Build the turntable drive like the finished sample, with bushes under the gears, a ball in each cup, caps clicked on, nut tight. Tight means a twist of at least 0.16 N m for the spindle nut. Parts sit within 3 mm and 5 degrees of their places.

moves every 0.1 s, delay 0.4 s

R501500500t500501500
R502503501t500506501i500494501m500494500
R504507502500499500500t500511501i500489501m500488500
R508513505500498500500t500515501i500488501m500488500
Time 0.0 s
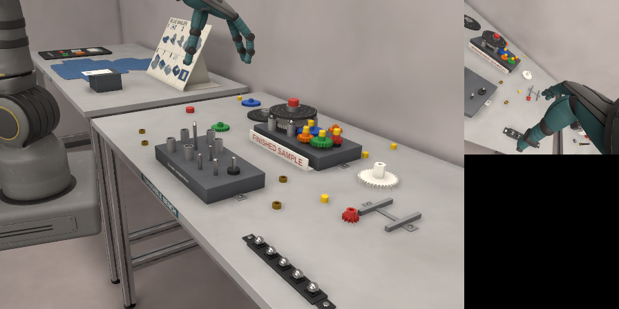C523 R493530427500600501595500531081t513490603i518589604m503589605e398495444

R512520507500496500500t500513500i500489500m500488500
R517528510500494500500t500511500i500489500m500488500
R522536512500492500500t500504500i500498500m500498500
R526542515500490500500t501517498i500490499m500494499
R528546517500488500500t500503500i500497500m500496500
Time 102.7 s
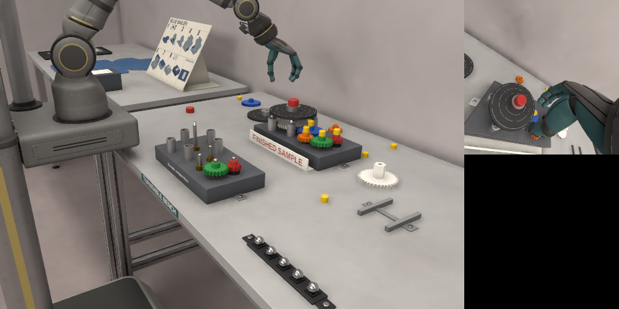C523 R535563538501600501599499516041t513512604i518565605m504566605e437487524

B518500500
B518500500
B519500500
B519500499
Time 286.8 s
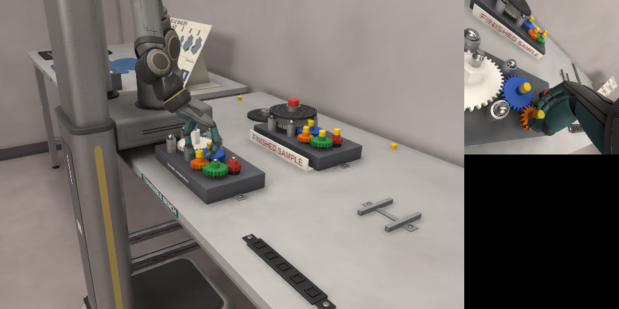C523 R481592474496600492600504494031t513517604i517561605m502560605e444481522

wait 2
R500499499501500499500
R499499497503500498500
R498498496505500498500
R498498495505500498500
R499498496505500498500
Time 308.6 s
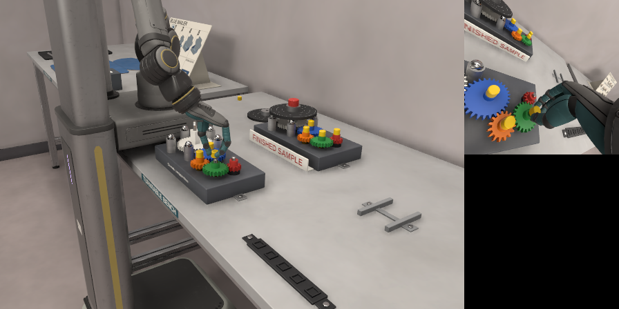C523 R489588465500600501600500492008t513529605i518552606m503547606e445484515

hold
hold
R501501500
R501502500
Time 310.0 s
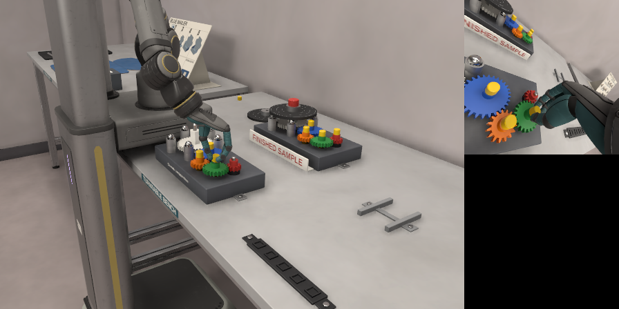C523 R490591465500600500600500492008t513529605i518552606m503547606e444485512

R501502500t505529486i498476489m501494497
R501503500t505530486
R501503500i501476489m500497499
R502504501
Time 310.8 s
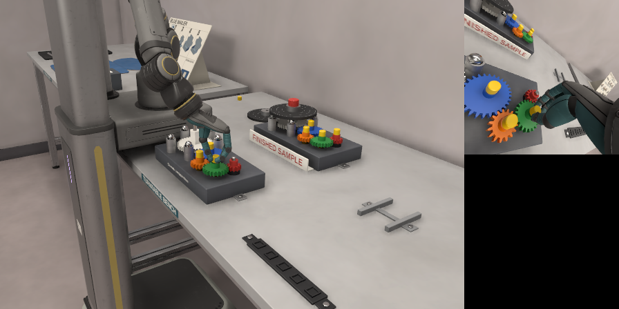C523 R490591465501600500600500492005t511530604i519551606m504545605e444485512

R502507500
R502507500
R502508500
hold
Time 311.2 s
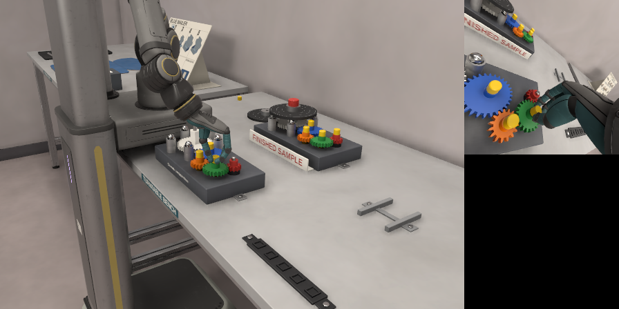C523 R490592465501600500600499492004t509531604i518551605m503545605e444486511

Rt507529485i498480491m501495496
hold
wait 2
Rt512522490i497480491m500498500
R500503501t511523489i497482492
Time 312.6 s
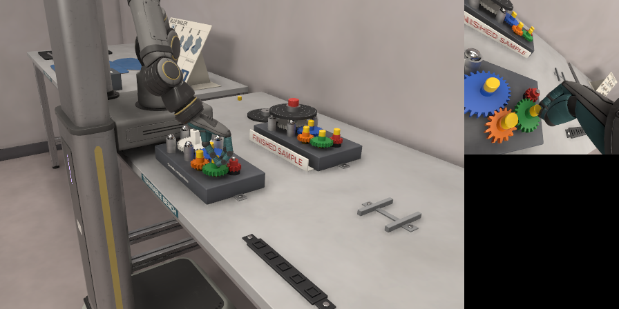C523 R491593464501600500600499492000t508543600i514545604m503546604e444486510

hold
hold
hold
hold
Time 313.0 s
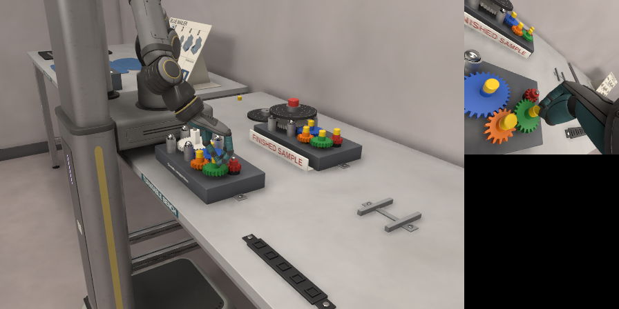C523 R491593464501600500600499492000t508543600i514545604m503546604e444486511

R497497500
R497497496t507509495i503490495m501496498
R498495495t505491502i503504500m500507500
R498493496t503475504i501515501m500513501
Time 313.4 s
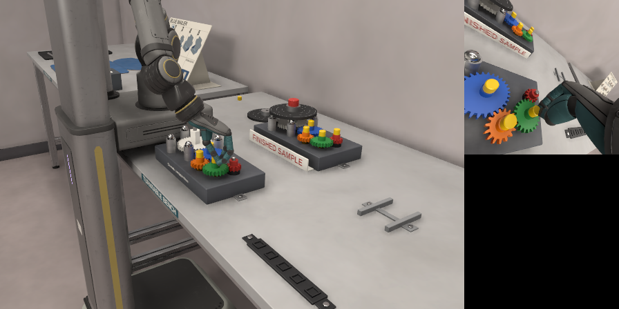C523 R491593464500600500600500492000t508543600i514545604m503546604e444486511

R499490499t501471505i501519502
R499489501t501471503i501517501m500512501
R500491501t501486501i501507501
Rt500496500
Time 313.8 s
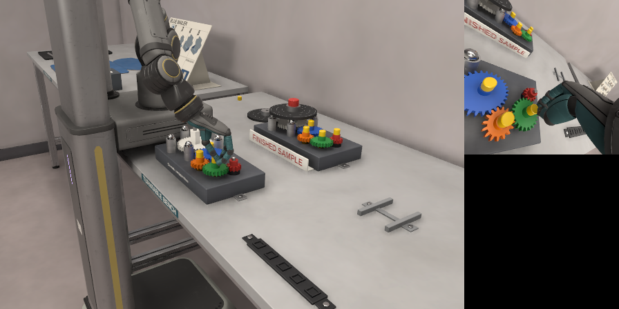C523 R490592463501600500600499492000t512538601i517549604m503551604e444486511

Rt500502500i500499500
hold
hold
hold
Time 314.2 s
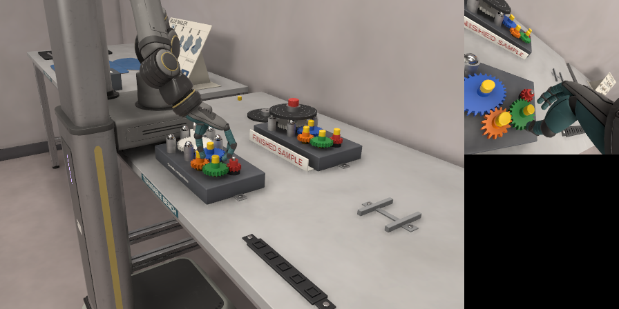C523 R490589463500600500600500492038t513513604i518564606m503563605e445485513

R502495501i500501500m500501500
R503490502t500499500
R506482504
R510476507
R519473513500499500500
R528473520
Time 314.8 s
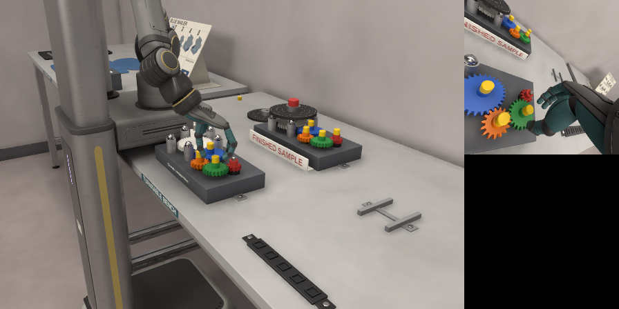C523 R490587463500600500600500492036t513515604i518564605m503564605e445484514

R538477528500498500500
R545480534500497500500
R550484538500497500500
R553488539500497500500
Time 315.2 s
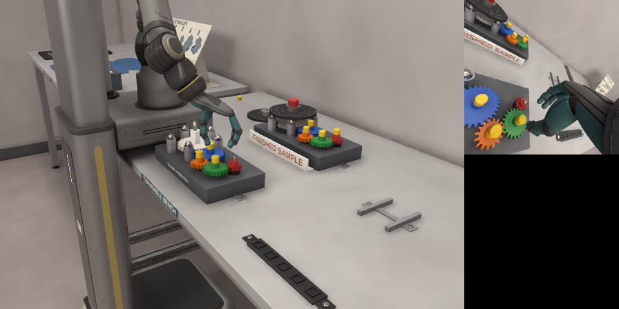C523 R494580466500600500600500493037t513514604i518564605m503564605e448481521

R553491542501497500500
R551492544501496500500
R546491549500496500500
R541491554500496500500
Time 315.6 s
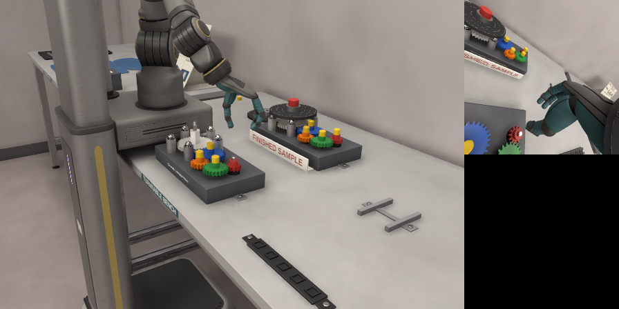C523 R509574477500600500600500496037t513514604i518564605m503564605e452479529

R536491559500496499500
R530493563500496499500
R522495565500496499500e499498537
R515498566500495500500
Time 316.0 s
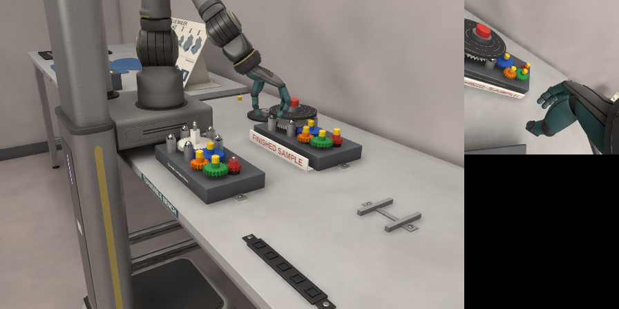C523 R524571492500600500600500500037t513514604i518564605m503564605e454478535

R508499566501495500500
R505500566501495500500e490505544
R505498569501495500500
R506498570500495500500
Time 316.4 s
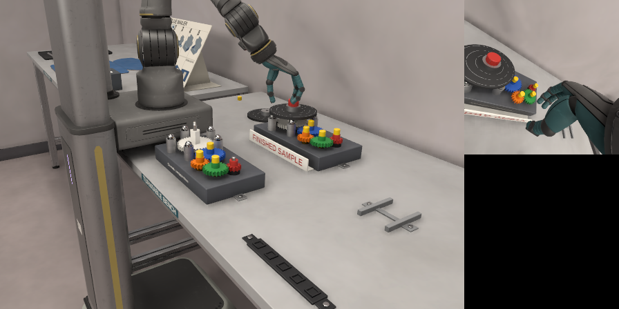C523 R532569512500600500600500504037t513514604i518564605m503564605e454477546

R507497570500495500500
R506497569501495500500e482511532
R505497568501495500500
R503498569501495500500
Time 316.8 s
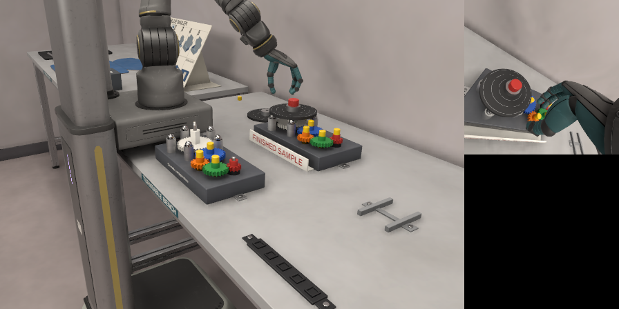C523 R533569533500600500600500510037t513514604i518564605m503564605e450479560

R500501569501495500500
R496503569501496500500e481515525
R493506568500496500500
R490507567500495500500
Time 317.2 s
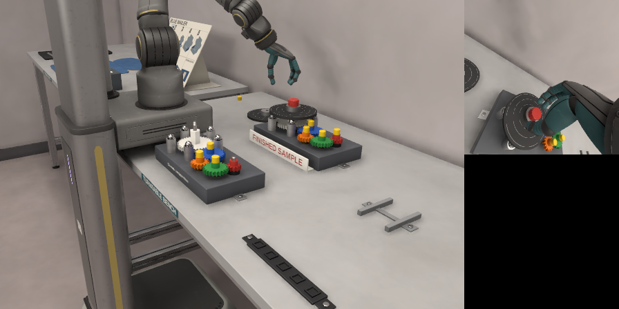C523 R534568555500600500599500515037t513514604i518564605m503564605e444483570

R487510565500495500500e479518521
R485511564501495500500
R483512562501495500500
R482512562501495500500e480522518
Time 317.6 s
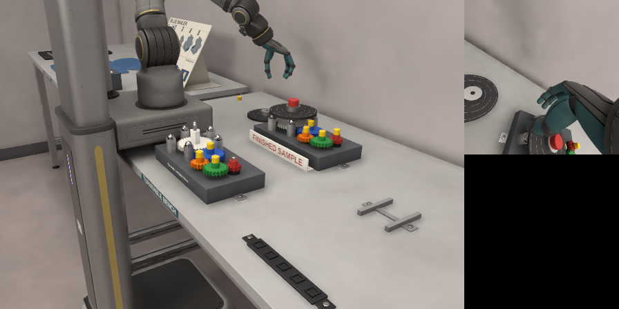C523 R532570577500600500598500519037t513514604i518564605m503564605e438488578

R481512560501496500500
R481512560500496500500
R480512561500496501500
R480512563500496501500
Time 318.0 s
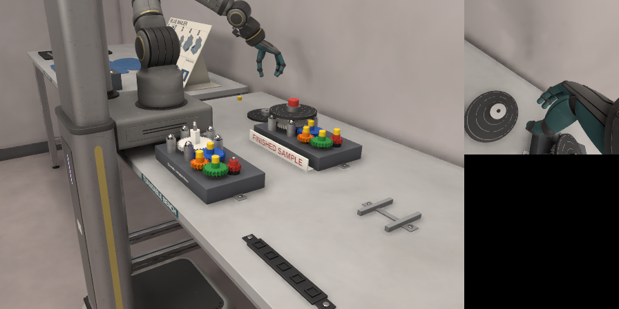C523 R527573597500600500597500524037t513514604i518564605m503564605e431494583

R479514564501496500500e485530518
R480516564501496500500
R480519562501496500500
R482522560501496500500
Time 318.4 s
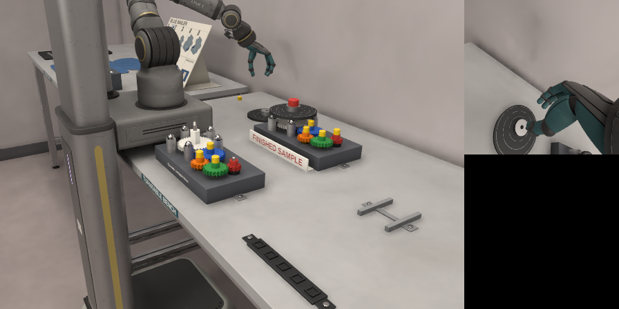C523 R520577617500600500596500529037t513514604i518564605m503564605e425503589

R482526557
R482531552501497500500
R485535543e503526512
R488536532500498501500
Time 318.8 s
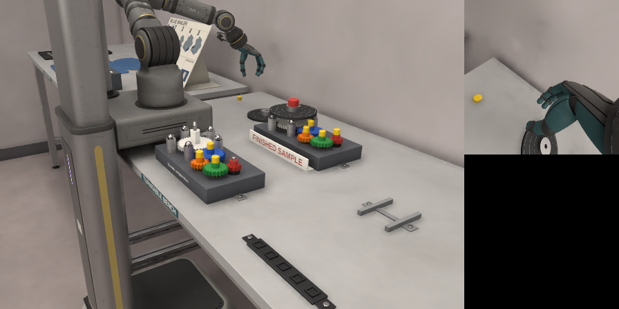C523 R514583637500600500595500533037t513514604i518564605m503564605e421513595

R492534522500498501500e509512508
R495529515e510506506
R497523508501499500500
R499517504
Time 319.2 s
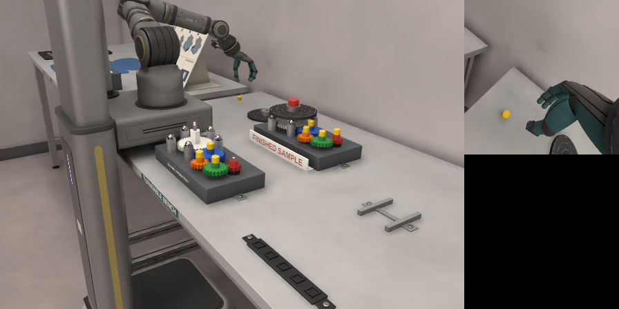C523 R508593652500600500594500535037t513514604i518564605m503564605e422522600

R500510501
hold
hold
hold
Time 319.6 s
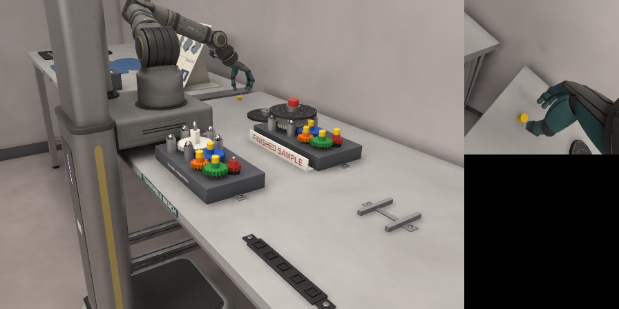C523 R507601656500600500593500536037t513514604i518564605m503564605e424524601

hold
hold
hold
R500499498
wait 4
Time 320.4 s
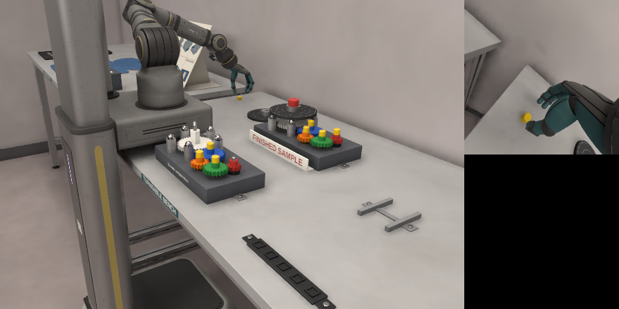C523 R507603656500600501593500536037t513514604i518564605m503564605e425525601

R500502500
R500505499
R499509499500499500500
R499512498
R498514498
R498514499
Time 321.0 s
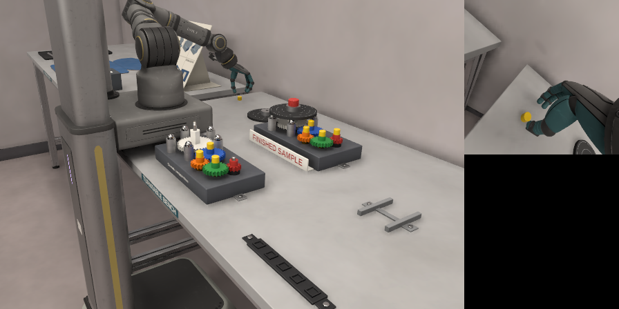C523 R506603655500600501593500536037t513514604i518564605m503564605e424525601

R498512499
R499508499
R500504499
R500502499
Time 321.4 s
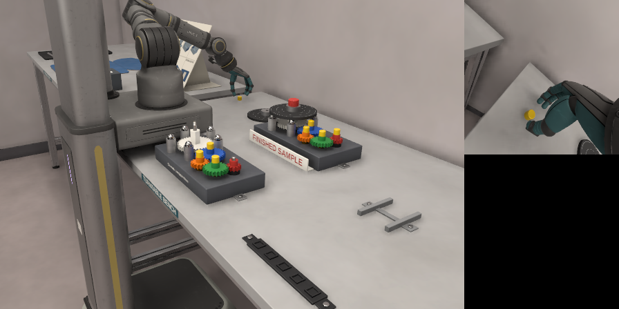C523 R506607655500600501593500537037t513514604i518564605m503564605e425526602

hold
hold
hold
R500499500t500503500i500497500m500497500
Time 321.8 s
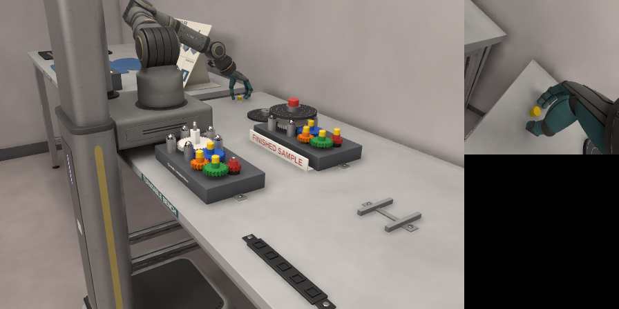C523 R505609655500600501593500537037t513514604i518564605m503564605e425527602

R500498500t500505500i500495500m500495500
Rt500505500i500495500
Rt500504500i500495500m500495500
R501499500t500504500i500495500m500495500
Rt500504500i500495500m500495500
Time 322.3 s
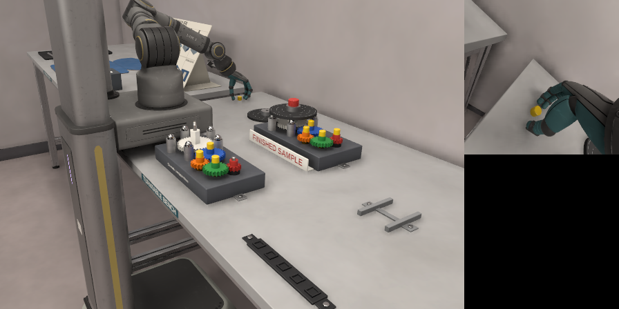C523 R505610655500600501593500537033t513516604i518562605m503562605e424527602

Rt500504500i500495500m500495500
Rt500504500i500495500m500495500
Rt500504500i500495500m500495500
Rt500504500i500495500m500495500
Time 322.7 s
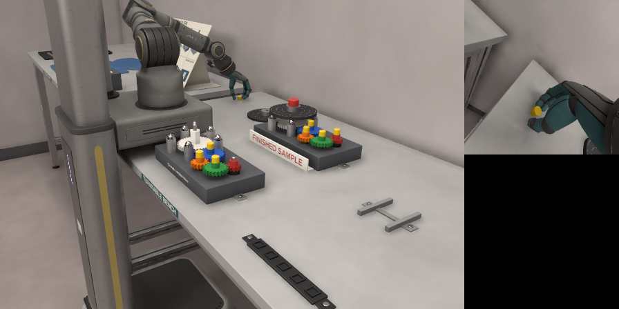C523 R505609655500600501593500537022t513521604i518556605m503556605e424527602

Rt500505500i500494500m500495500
Rt500499500i500500499m500495500
Rt500502499i500497499m500499499
Rt500508498i500495498m501499499
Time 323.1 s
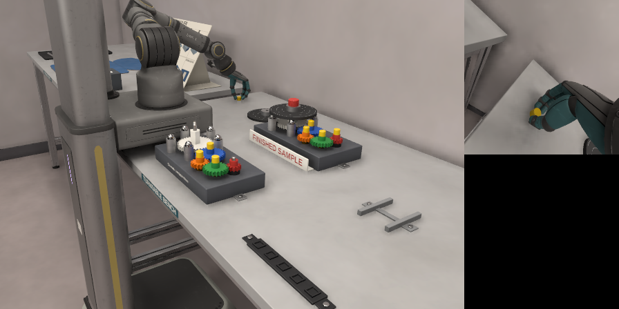C523 R505609655500600501593500537013t513525605i518551606m503550605e424527602

Rt501514496i500492497m501499498
Rt501512497i499493498
Rm500497499
Ri499493498m500496499
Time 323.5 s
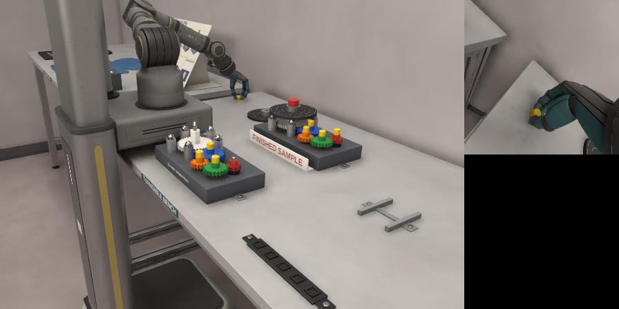C523 R505609655500600501593500537011t513524605i518549605m503548605e424527602

R501497499
R500492499
R500484498
R501477497500501500500
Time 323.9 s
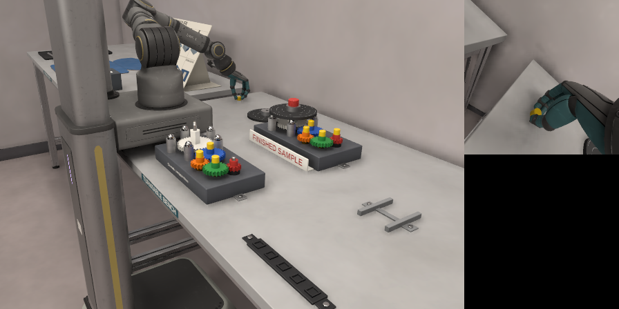C523 R505609655500600501593500537010t513526604i518549606m503548605e424527602

R503468495
R506458492500502500500
R508450485
R511444476500503500500
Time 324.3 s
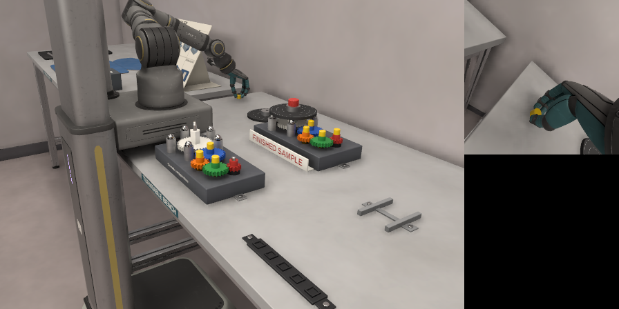C523 R505606655500600501593500537010t513526604i518549606m503548605e424525601

R514445466
R519451456500503500500
R522460448499503501500t502512497i499492497
R524468441499504501500
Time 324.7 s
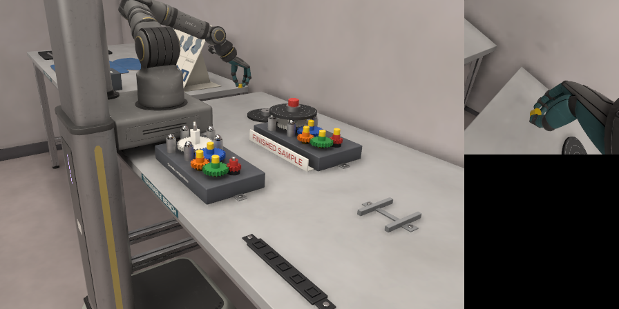C523 R507591651500600501594499535010t513526604i518549606m503548605e422518598

R524475438499504501500m500496498
R525482436499505500500e510471480
R524487435500505500500
R524490434500505500500e514474480
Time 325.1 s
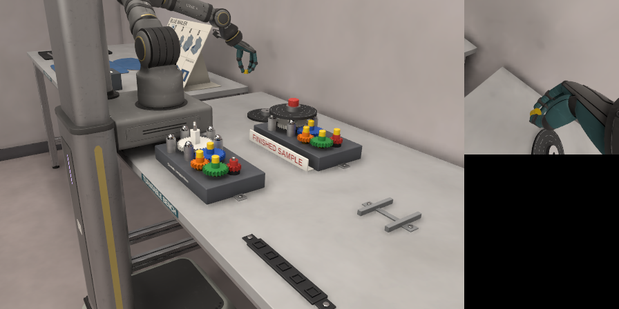C523 R513577637500600501595500532010t513526605i518549606m503548605e423506591

R523492433500504500500
R523494433499504500500
R523495434499505500500
R521494434499505500500
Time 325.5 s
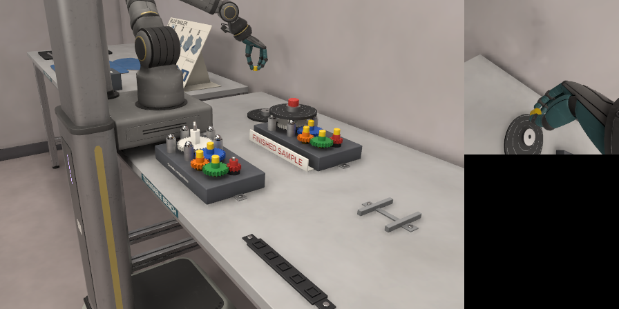C523 R521572616500600501596500527009t514526605i518549606m503548605e427496584

R519493433500505500500e518481475
R516493432500505500500t500511496
R514493430500505500500
R511493430499505500500
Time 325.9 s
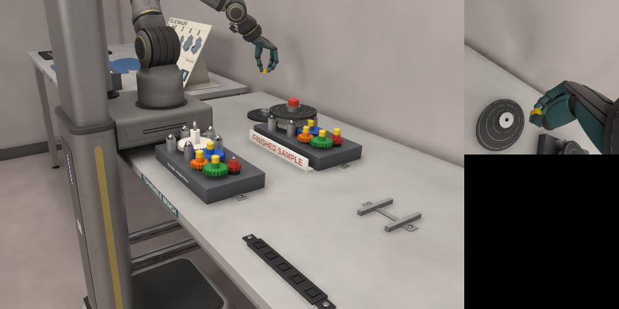C523 R528570596500600501597500522009t514526605i518549606m503548605e434488576

R509495429499505500500
R507497428499506500500
R505500428499506500500
R502502427499506500500e515493477
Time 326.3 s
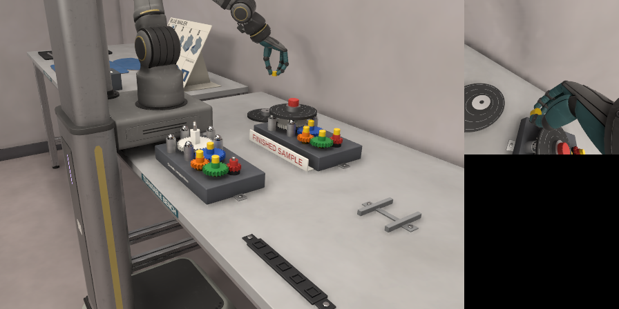C523 R533567574500600501598500517009t513526604i518549605m503548605e439482567

R500504428499505500500
R499504428500505500500
R498504429500505500500
R496504429500505500500
